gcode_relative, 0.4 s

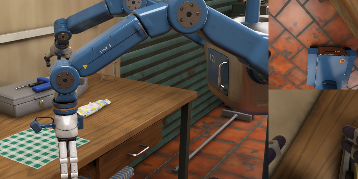R 625 -665 110, 3 -62 -78, -96 19 -19, 84, tips 0 -51 146, 12 50 147, -12 50 147. L 660 225 70, 0 0 -100, 0 -100 0, 126, tips 0 75 145, 12 -74 147, -12 -74 147. Camera 717 1201 567, -21 -93 -29, -98 22 1

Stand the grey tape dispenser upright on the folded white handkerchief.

T1 G91 G1 X-35.6 Y42.5 Z0.7 A8.8 B3.3 C-8.5 S84.6
